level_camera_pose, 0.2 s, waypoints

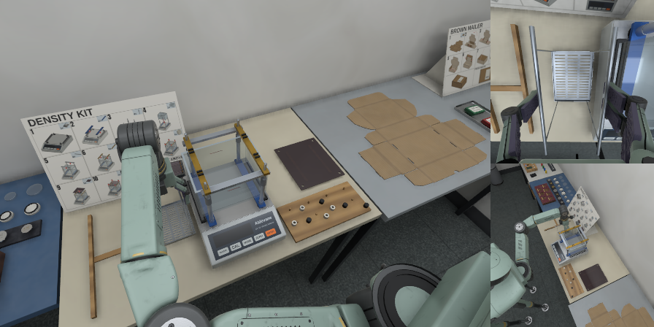R -209 608 376, 0 100 0, 92 0 40, 93. Base. Camera 1542, 1 76 65, 100 -1 0
R448652344500600500592500540093 B500500500

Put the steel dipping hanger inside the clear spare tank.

R448652344501600500592500540072
